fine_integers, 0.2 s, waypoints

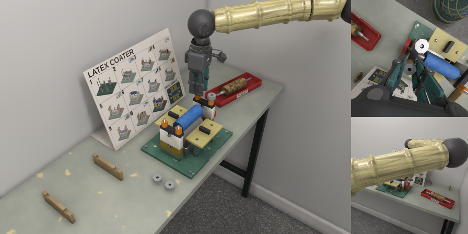R 695 -481 179, 0 0 -100, 9 100 0, 24. Base. Camera 432 397 792, 29 -72 -63, -93 -37 0
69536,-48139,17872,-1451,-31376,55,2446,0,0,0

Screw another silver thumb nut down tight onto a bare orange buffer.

69612,-48089,17716,-1475,-31368,63,0,0,0,0
